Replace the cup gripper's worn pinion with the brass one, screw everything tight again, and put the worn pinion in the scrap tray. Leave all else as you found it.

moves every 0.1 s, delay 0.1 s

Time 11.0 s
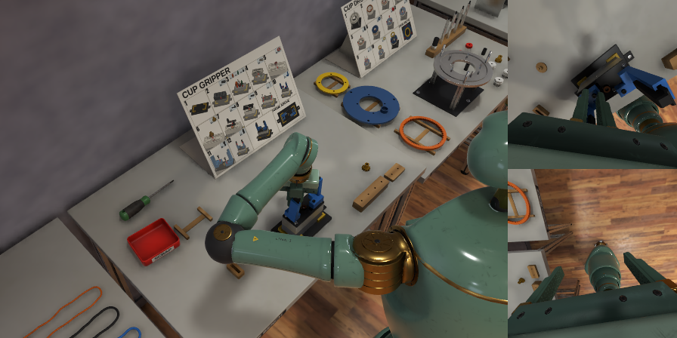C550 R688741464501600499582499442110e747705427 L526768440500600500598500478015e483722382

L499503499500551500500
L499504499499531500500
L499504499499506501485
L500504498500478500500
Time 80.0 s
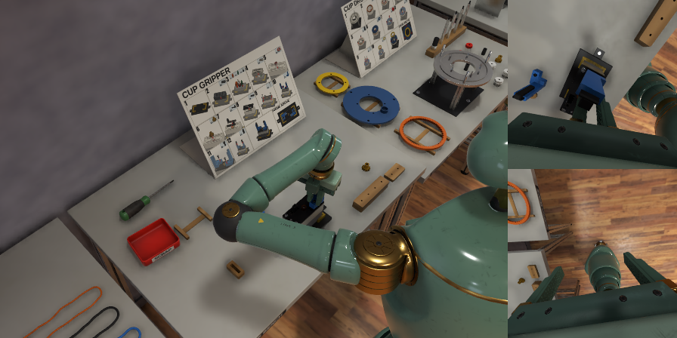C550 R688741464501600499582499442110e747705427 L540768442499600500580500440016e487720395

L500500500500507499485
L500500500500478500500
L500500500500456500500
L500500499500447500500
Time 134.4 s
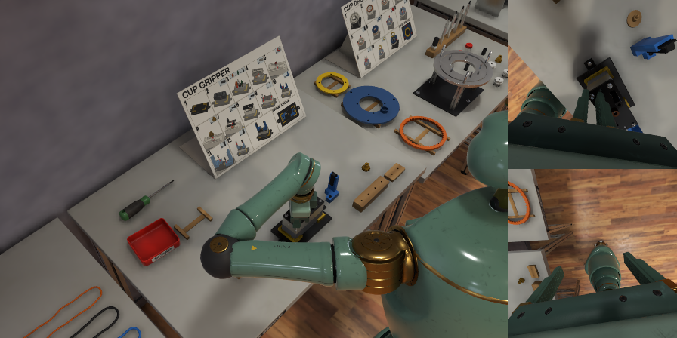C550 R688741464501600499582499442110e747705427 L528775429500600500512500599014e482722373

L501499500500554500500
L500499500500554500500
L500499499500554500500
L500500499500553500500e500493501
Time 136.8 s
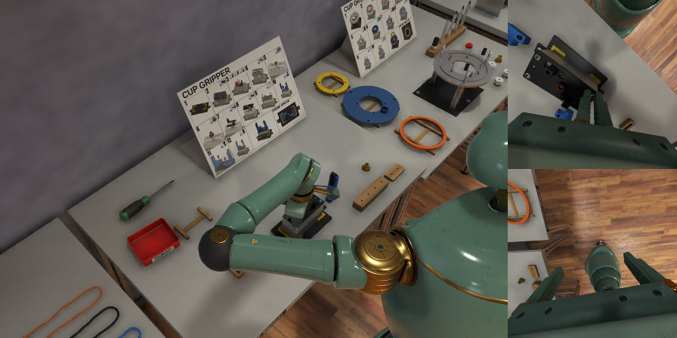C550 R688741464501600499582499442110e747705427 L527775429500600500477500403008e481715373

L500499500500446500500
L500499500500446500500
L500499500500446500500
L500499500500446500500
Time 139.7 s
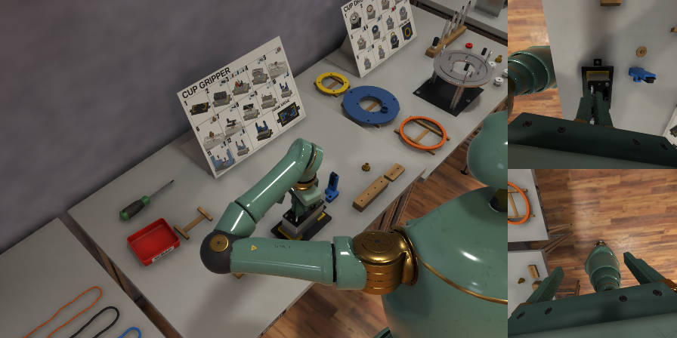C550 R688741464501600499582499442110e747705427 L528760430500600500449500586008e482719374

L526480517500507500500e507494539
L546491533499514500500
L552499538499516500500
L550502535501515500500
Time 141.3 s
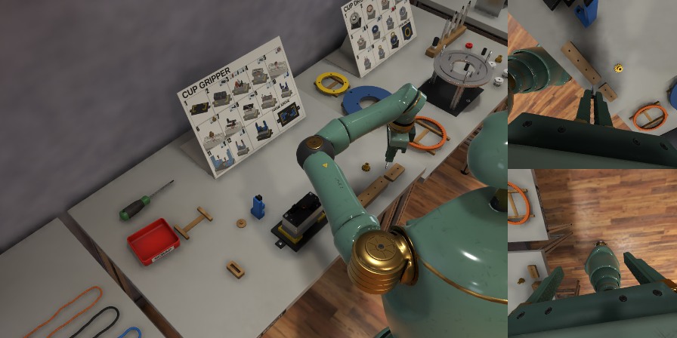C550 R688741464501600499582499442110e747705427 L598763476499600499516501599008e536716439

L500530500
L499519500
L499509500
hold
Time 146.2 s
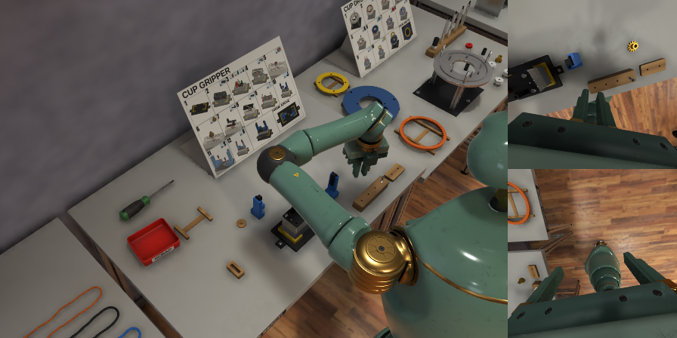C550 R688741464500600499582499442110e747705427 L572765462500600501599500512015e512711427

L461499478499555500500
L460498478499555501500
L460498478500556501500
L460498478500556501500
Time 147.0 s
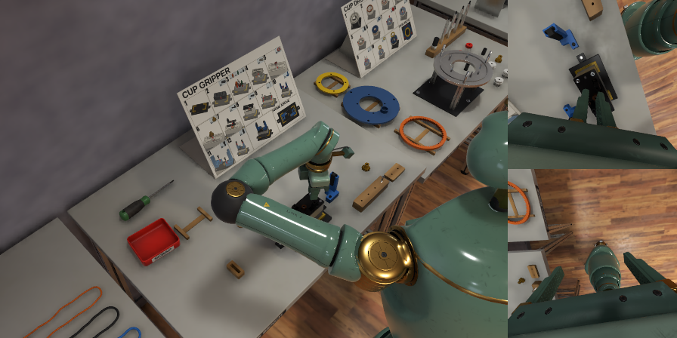C550 R688741464500600499582499442110e747705427 L537764444500600501499501400015e488702394

L464501480499551501500
L471506484499539501500
L479510489499528501500
L490510494499515501500
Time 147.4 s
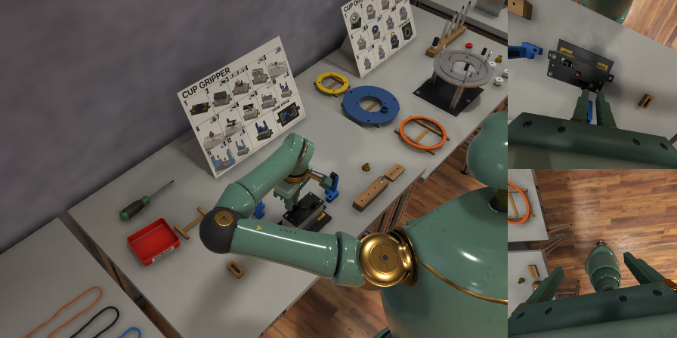C550 R688741464500600499582499442110e747705427 L522766437501600501436501423015e482704377

L498508497
L500505499
L500501500500500500500
hold
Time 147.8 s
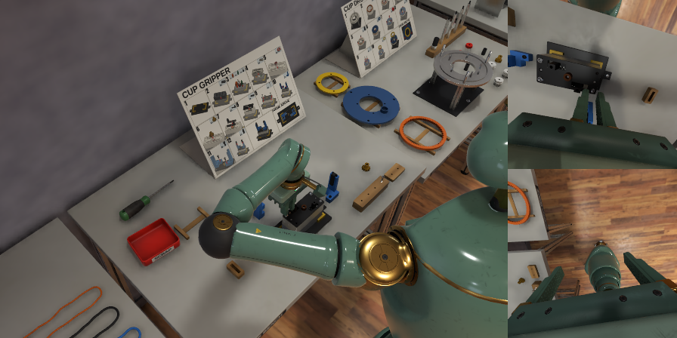C550 R688741464501600499582499442110e747705427 L521769436500600500429500429015e482705375

hold
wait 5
L500503500
L500507500
L499510500
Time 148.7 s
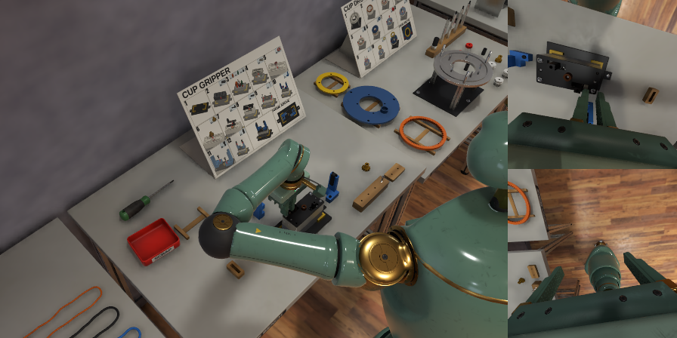C550 R688741464501600499582499442110e747705427 L521770436500600500429500429015e482705375

L499511499
L500510499
L500506499
hold
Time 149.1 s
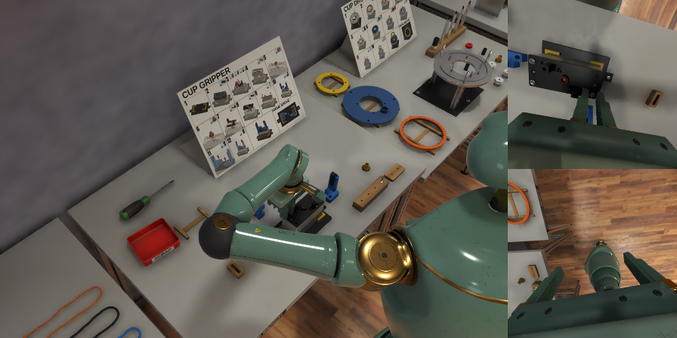C550 R688741464501600499582499442110e747705427 L521774436500600500429500429015e482707376

hold
L500500500
L500500500500496500485
L500499500500477500500
L500499500500457500500
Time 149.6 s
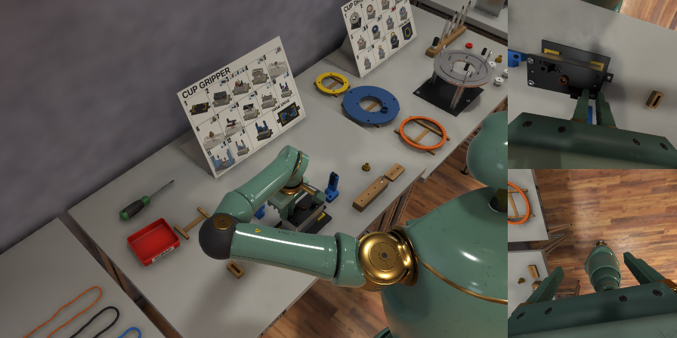C550 R688741464501600499582499442110e747705427 L520775436500600500431500427009e482707376

L500499499500448500500
L501499499500446500500e500500500
L501500500500445500500
L501500500500446500500
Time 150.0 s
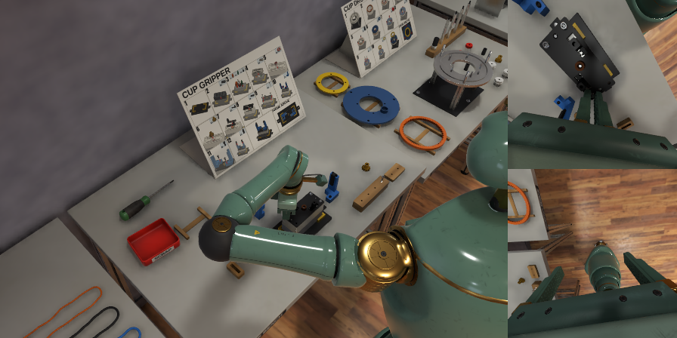C550 R688741464501600499582499442110e747705427 L520775435500600500498500400008e482708376

L501500500500447500500
L501500500500446500500
L501500500500446500500
L500500501501446500500
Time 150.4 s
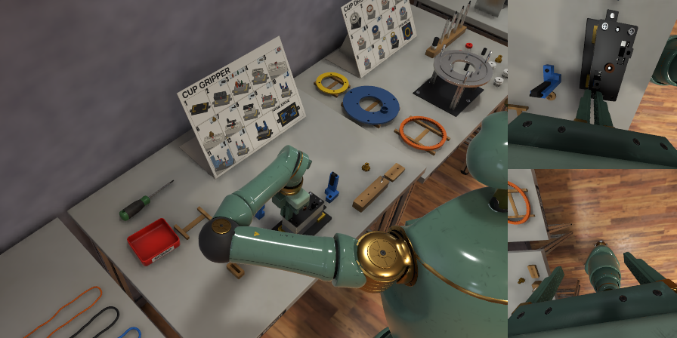C550 R688741464501600499582499442110e747705427 L521775435500600500573500431008e482710375

L500500501501447500500e500501499
L500500501500447500500
L500500501500447500500
L500500500500446500500
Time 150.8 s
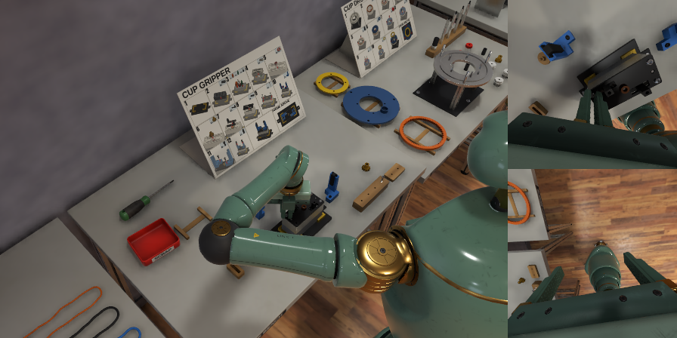C550 R688741464501600499582499442110e747705427 L521775435500600500600500507008e482711375

L500500500500446500500
L500500501500446500500
L500500501500446500500
L499500500500446500500e500500500
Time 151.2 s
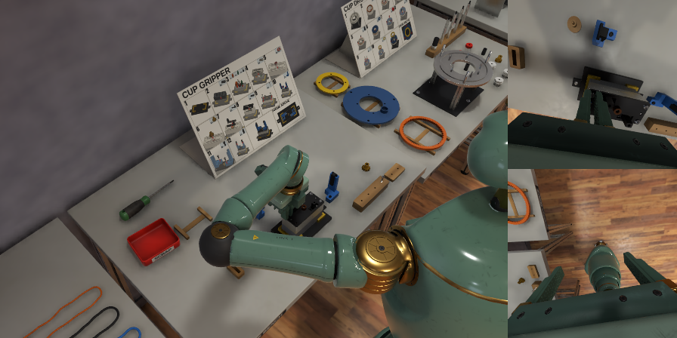C550 R688741464501600499582499442110e747705427 L522775435500600500562500578008e482714375

L499500500500446500500
L499500500500446500500
L499500499500447500500
L499500499500450500500
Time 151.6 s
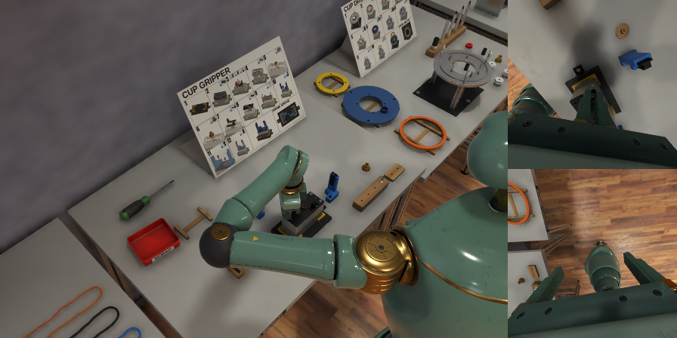C550 R688741464501600499582499442110e747705427 L522775436501600500484500599008e482714375

L499500499500469500500
L499500499499490500500
hold
L499500498500500501500
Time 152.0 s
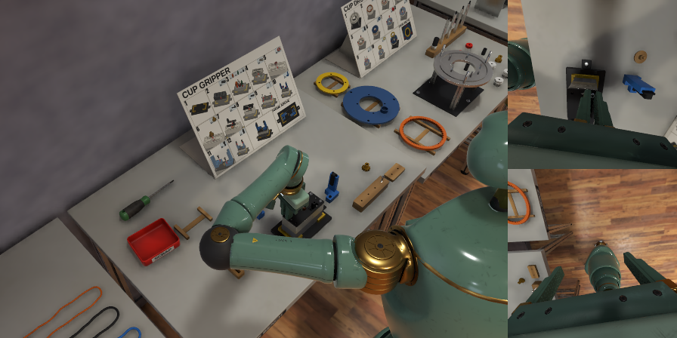C550 R688741464501600499582499442110e747705427 L521775436501600500440500580008e482716375

hold
hold
L500500499499523500514
L500500499499547500506
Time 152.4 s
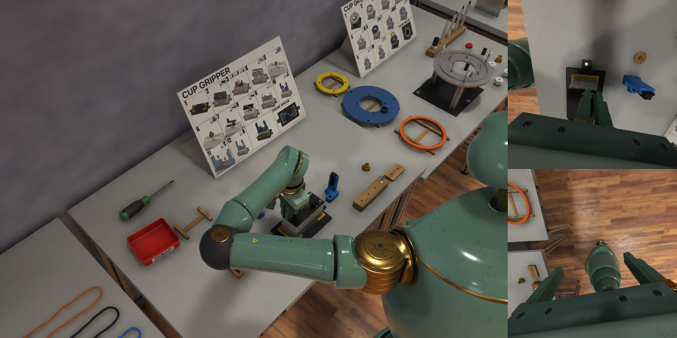C550 R688741464501600499582499442110e747705427 L521775436500600501439500580008e482716375

L499500499500554500500
L499500499500554500500e500493500
L500499499500554500500
L500499500500553500500
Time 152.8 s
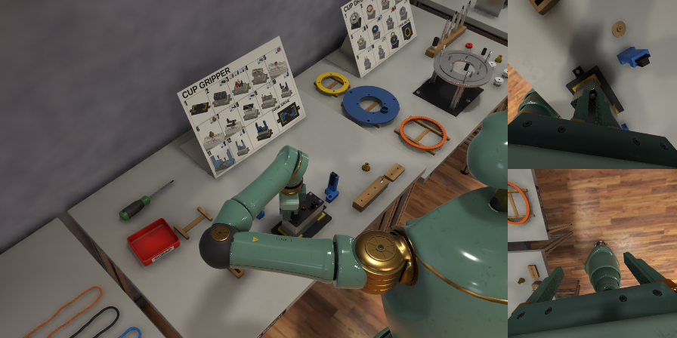C550 R688741464501600499582499442110e747705427 L521775436500600500512500599014e482714375

L500500500500554500500
L500500500501554500500
L500500499501553500500
L500500499500554500500
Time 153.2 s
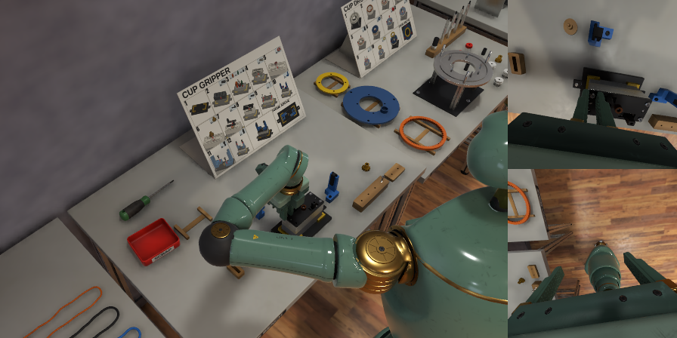C550 R688741464501600499582499442110e747705427 L521775435500600500581500558014e482713375

L500500500500555500500e500493501
L500500501500553500500
L500499501500553500500
L500499500500554500500
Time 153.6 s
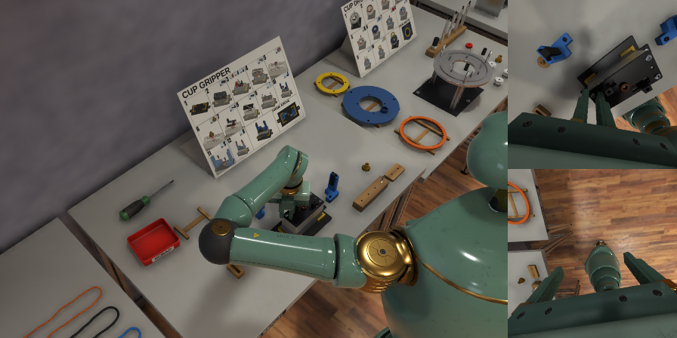C550 R688741464501600499582499442110e747705427 L521775435500600500598500479014e482711375

L500500500501554500500
L501500499500553500500
L501499499500553500500
L500499499500554500500
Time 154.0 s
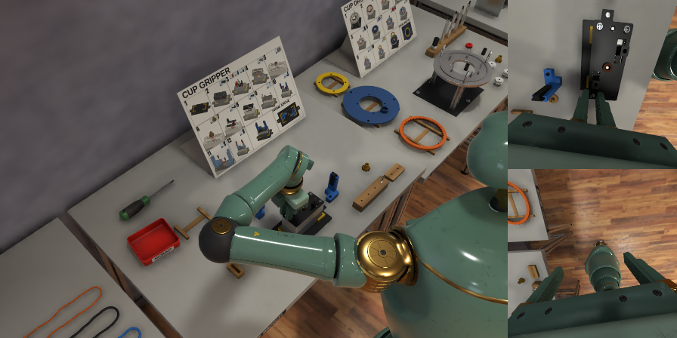C550 R688741464501600499582499442110e747705427 L521775435500600500551500414014e482710376

L500500499500554500500e500493500
L500500500500554500500
L500499500500554500500
L500500499500549500500
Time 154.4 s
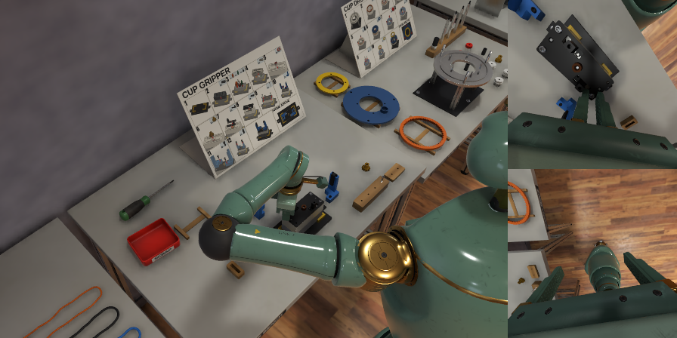C550 R688741464501600499582499442110e747705427 L520775435500600501470501405014e482708376

L500500499500531500500
L500499500500507500486
L500499500500479500500
L500500500500456500500
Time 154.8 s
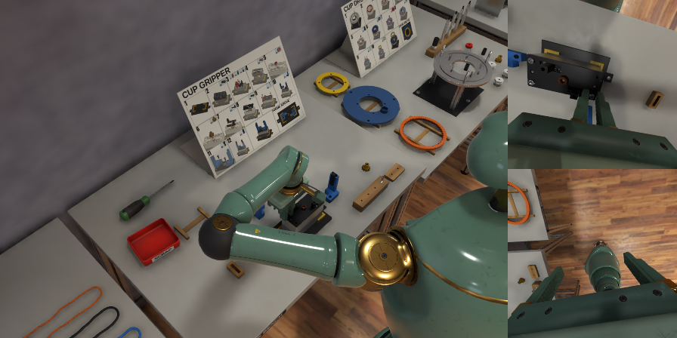C550 R688741464501600499582499442110e747705427 L520775436500600501431501428008e482707376

L500500499500446500500
L500500499500446500500
L500501499500446500500e500501500
L500501499500447500500
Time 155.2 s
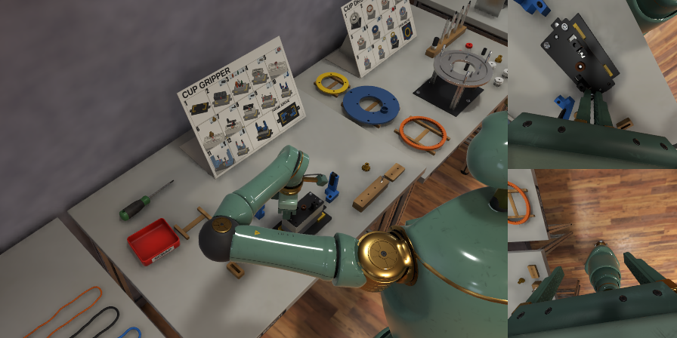C550 R688741464501600499582499442110e747705427 L521774435500600501499501400008e482709375

L500501499500446500500
L500501499500446499500
L500501499500447499500
L500501499500446500500
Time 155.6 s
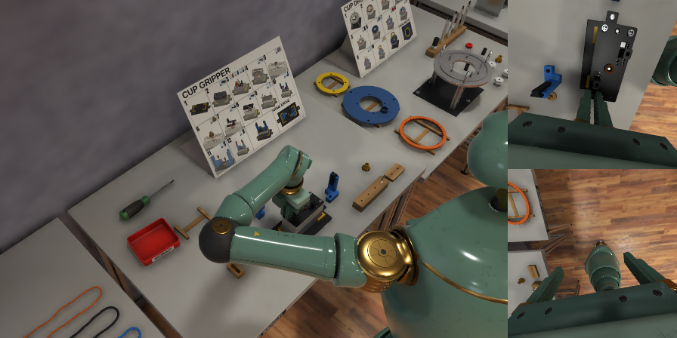C550 R688741464501600499582499442110e747705427 L521774435500600501573500431008e482710375

L500501499499446500500
L500501499499446500500e500502501
L500501499500446500500
L500501499500446500500
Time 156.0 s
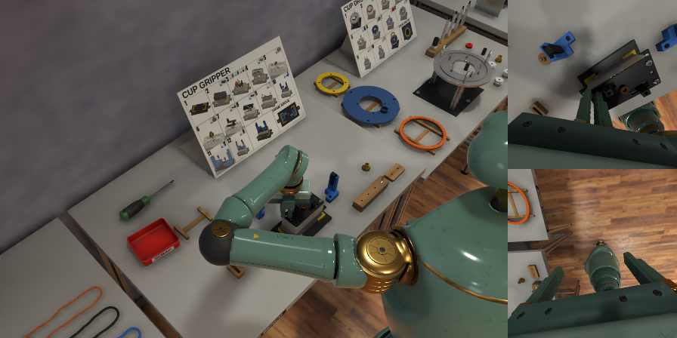C550 R688741464501600499582499442110e747705427 L521774435500600500600500507008e482712375

L500501499500447500500
L501501499500446500500e500500501
L501501499500446499500
L501501499500447499500
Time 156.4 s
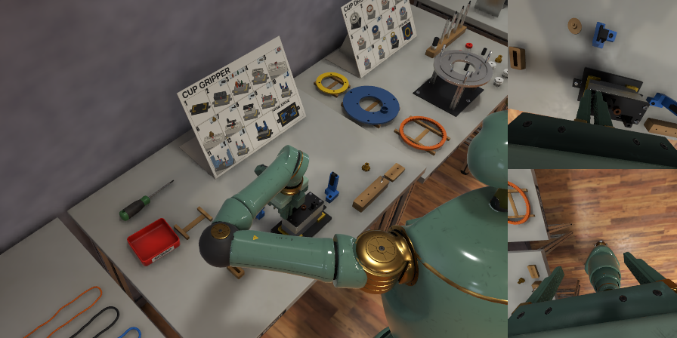C550 R688741464501600499582499442110e747705427 L521774435499600500561500579008e482713375

L501501499499447499500
L501501500499446499500
L501501500500446500500
L501501500500450500500
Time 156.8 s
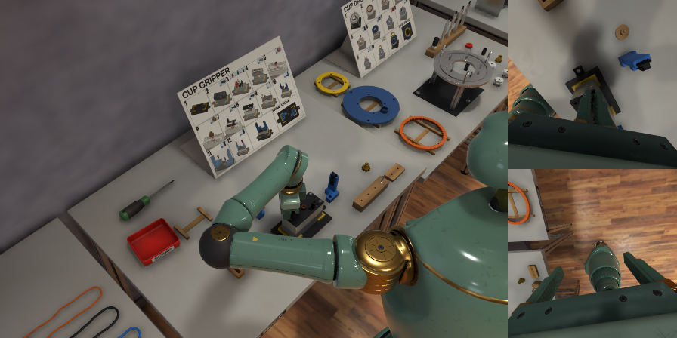C550 R688741464501600499582499442110e747705427 L521774436500600500484500599008e482715375

L501501500500470500500
hold
L501501500500499499500
hold
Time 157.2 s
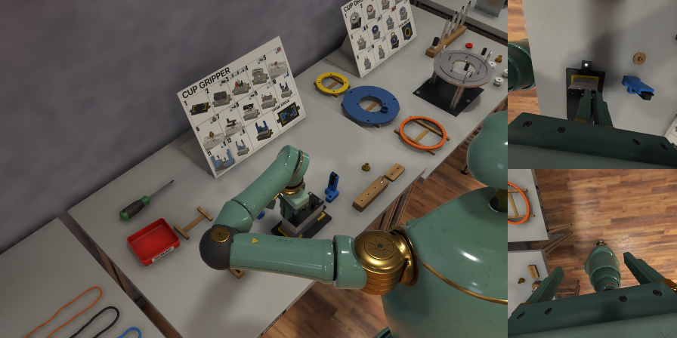C550 R688741464501600499582499442110e747705427 L521774436500600500440500580008e482716375

hold
L501501500500524500514
L501501500500547500507e500495501
L501501500500554500500
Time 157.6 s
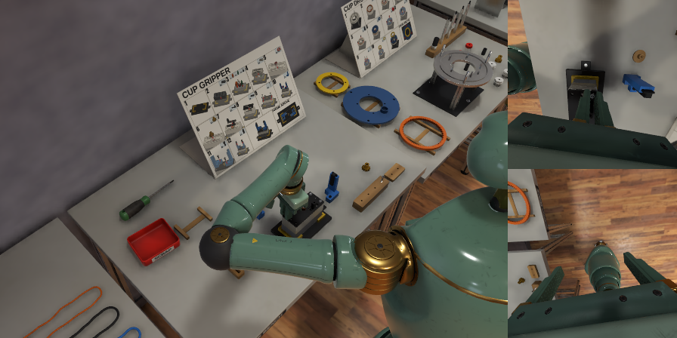C550 R688741464501600499582499442110e747705427 L521774436500600500451500587022e482716375

L500500500500554500500
L500500500500554500500
L500500500500554500500
L500500499500554500500
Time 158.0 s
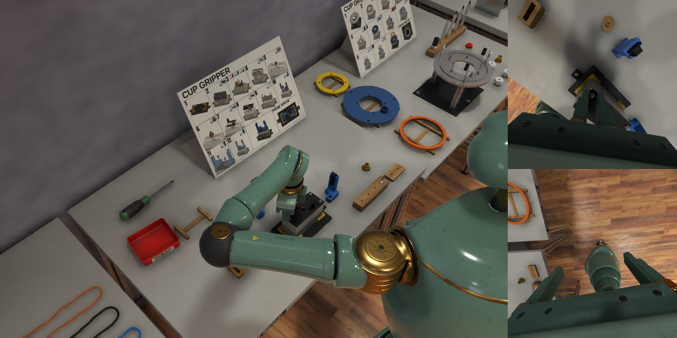C550 R688741464501600499582499442110e747705427 L522775436500600500532500595014e482714375

L500500499500553500500e499494498
L500500499500554500500
L500500500500555500500
L500500500500553500500
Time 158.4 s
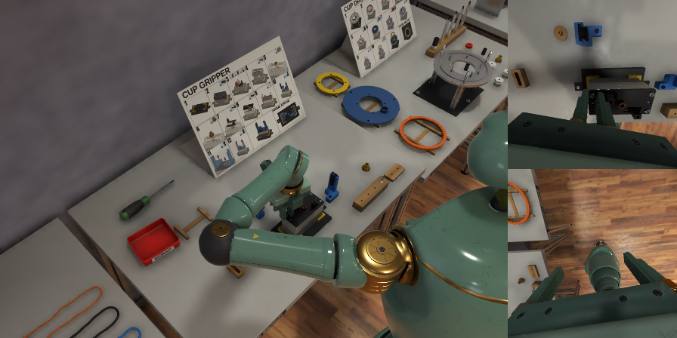C550 R688741464501600499582499442110e747705427 L521775435500600500592501540015e482712375

L501500500500553500500
L501500499500555500500
L500500499500554500500e500494500
L500500499500553500500
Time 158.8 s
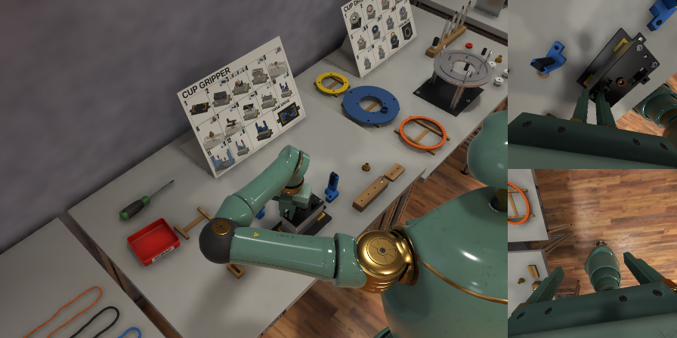C550 R688741464501600499582499442110e747705427 L521775435499600500591501459015e482711376

L500500499500553500500
L499500499500553500500
L499500500500554500500
L500500500500554500500
